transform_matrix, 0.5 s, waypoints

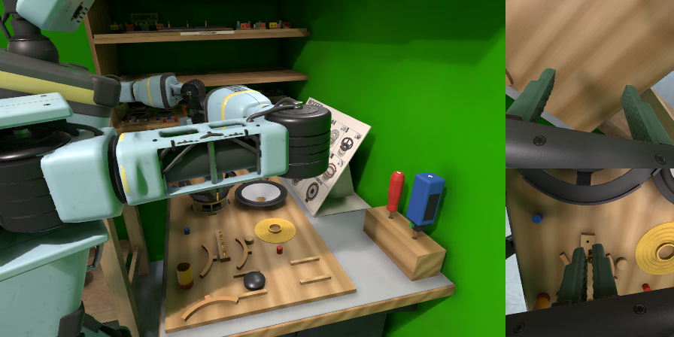R 380 -41 139, 0 0 -100, 100 -10 0, 8. L 503 306 120, 0 0 -100, -99 -14 0, 72. Base. Camera 72 -657 505, 52 75 -42, 81 -58 -3
right matrix: 0.098 0.995 -0.004 0.380 0.995 -0.098 0.005 -0.041 0.004 -0.004 -1.000 0.139; gripper: 0.008
left matrix: 0.137 -0.991 0.005 0.503 -0.991 -0.137 -0.001 0.306 0.001 -0.005 -1.000 0.120; gripper: 0.072
base: 0.000 0.000 0.000

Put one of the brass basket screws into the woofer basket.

right matrix: -0.345 0.939 -0.007 0.429 0.939 0.345 0.009 0.045 0.011 -0.004 -1.000 0.136; gripper: 0.000
left matrix: 0.137 -0.991 0.004 0.503 -0.991 -0.137 -0.001 0.307 0.002 -0.004 -1.000 0.119
